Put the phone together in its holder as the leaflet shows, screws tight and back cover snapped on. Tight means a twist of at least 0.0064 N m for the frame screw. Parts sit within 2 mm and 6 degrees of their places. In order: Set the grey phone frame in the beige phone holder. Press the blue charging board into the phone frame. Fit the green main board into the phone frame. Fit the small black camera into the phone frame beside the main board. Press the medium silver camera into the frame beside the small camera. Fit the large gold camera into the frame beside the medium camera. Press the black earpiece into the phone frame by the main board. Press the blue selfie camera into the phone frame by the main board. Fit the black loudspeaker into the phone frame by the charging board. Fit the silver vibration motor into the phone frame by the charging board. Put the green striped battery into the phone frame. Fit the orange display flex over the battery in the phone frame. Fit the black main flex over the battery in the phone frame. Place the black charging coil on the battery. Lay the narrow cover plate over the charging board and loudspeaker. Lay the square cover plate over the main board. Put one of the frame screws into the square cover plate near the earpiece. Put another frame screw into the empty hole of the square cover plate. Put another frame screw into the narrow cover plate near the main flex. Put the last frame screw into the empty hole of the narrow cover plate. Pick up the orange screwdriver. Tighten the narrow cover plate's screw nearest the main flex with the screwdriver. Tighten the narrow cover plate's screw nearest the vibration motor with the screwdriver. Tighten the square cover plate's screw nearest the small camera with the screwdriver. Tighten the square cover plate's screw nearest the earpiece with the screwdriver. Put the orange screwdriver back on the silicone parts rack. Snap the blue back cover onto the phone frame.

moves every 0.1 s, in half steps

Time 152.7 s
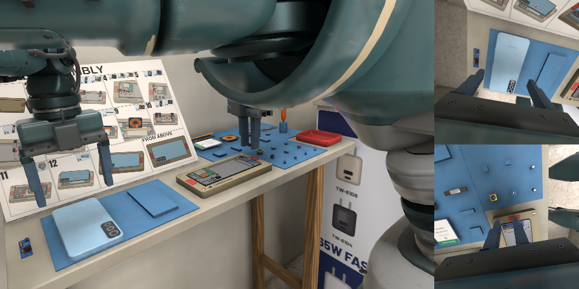C518 R518557419500600500561500421026e586506451 L440552355499600501579500561092e437491279

R536502552
R527508538501502498500
R519514524
R514516518
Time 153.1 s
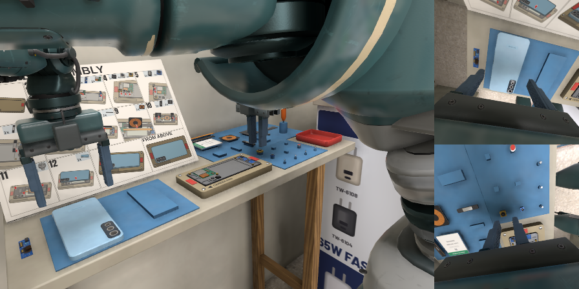C518 R523559426501600500561500421026e594505453 L440552354499600501579500561092e437491279

R511514518
R508512513
R505508506
R503506502
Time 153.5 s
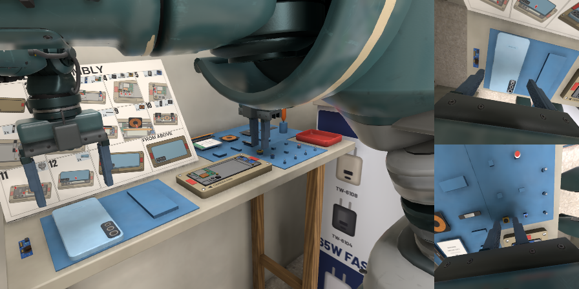C518 R525562428501600500561500421026e597506453 L440552355499600501579500561092e437491279

R502504501
hold
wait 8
R502502501
R500504503
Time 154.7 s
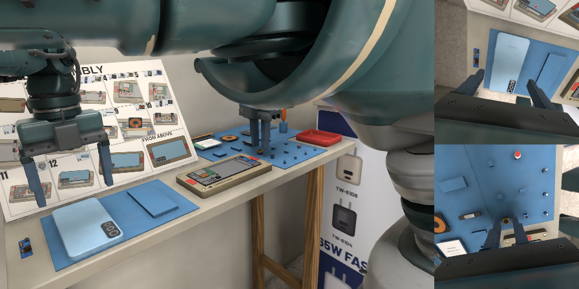C518 R525562429501600501561500420026e598506453 L440552355498600501579500561092e437491279

R500508503500498500500
R499508502
R499508502
R500506500
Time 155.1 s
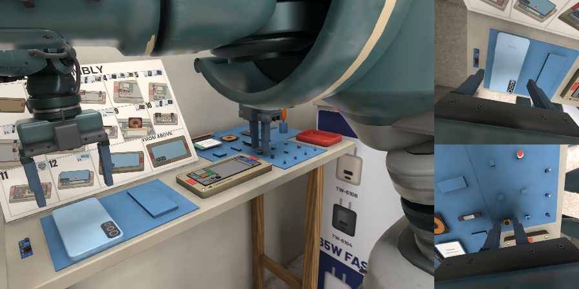C518 R525563429501600501561500421026e598507452 L440552355498600501579500561092e437491279

R501506498
R501506498
hold
R500504500
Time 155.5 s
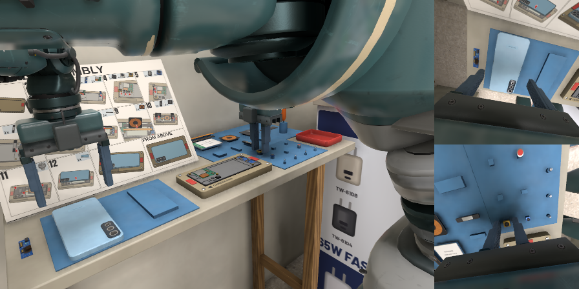C518 R525565429501600501561500421026e598507452 L440552355498600501579500561092e437491279

R500504500
hold
hold
hold
R500500500499500502484
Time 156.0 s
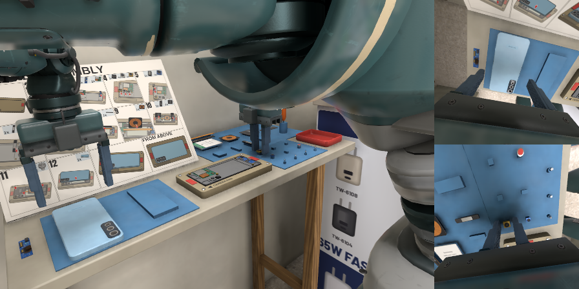C518 R525565429501600501561500421026e598507452 L440552355498600501579500561092e437491279

hold
R500500500500500500500
hold
hold
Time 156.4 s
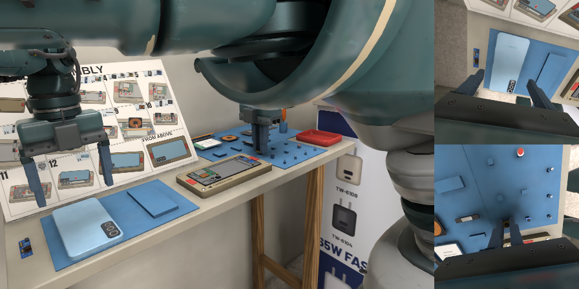C518 R525565429500600500561500421013e598508452 L440552355498600501579500561092e437491279

hold
R500500500500500500496
R500500500500500500505
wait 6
R500496500
R500492500
R500490500
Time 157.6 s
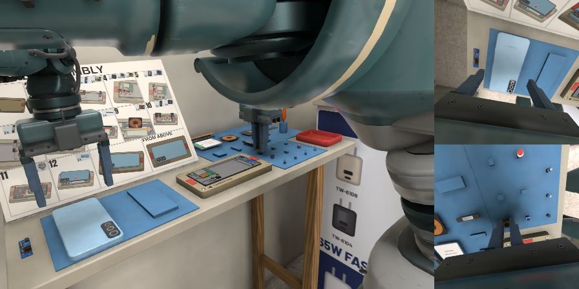C518 R525564429500600500561500421013e598507452 L440552355498600501579500561092e437491279

R500490500
R498490496
R493488490
R490488487
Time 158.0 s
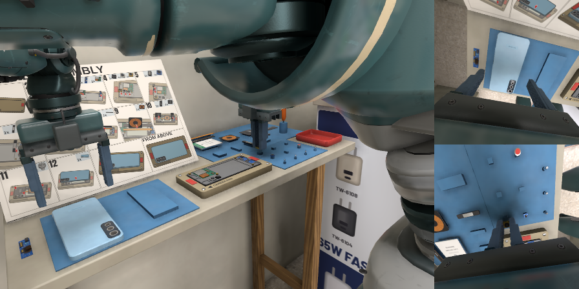C518 R524562428500600500561500421013e597506452 L440552355498600501579501561092e437491279

R491486488
R491486488
R489486484
R479492472
